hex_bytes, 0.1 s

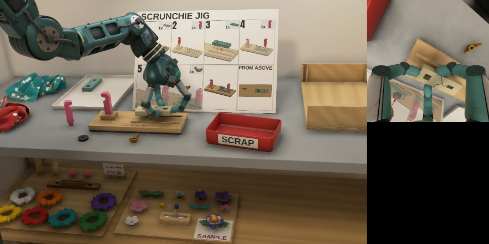R -81 498 1109, 0 100 1, -98 0 19, 38, tips 0 -26 136, 24 14 136, -24 14 136. Camera 541, -3 43 90, 100 6 0

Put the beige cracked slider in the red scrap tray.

7F88027D0800800800D8C800800800800800800800800800
